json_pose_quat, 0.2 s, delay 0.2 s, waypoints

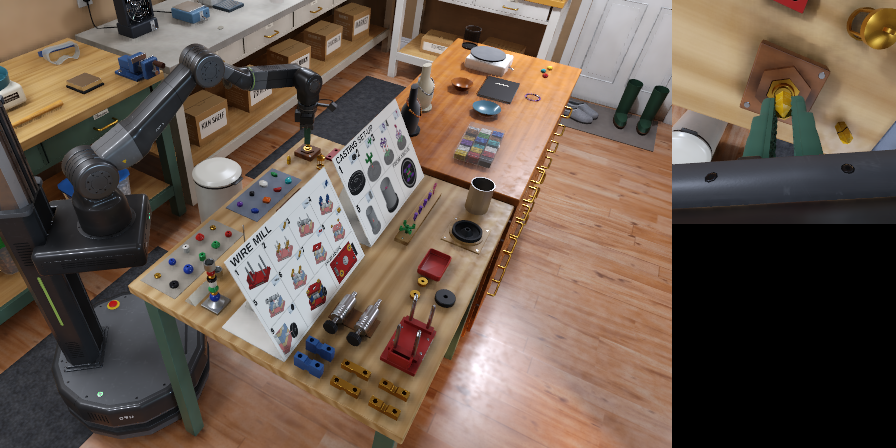R 729 291 66, 0 0 -100, -24 -97 0, 12. Base. Camera 468 -1245 1064, 18 72 -67, 98 -20 5
{"arm": {"position": [0.729, 0.291, 0.066], "rotation": [0.002, -0.993, 0.122, 0.000], "gripper": 0.012}, "base": [0.000, 0.000, 0.000]}

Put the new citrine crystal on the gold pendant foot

{"arm": {"position": [0.728, 0.293, 0.059], "rotation": [0.000, -0.993, 0.118, 0.001], "gripper": 0.000}}
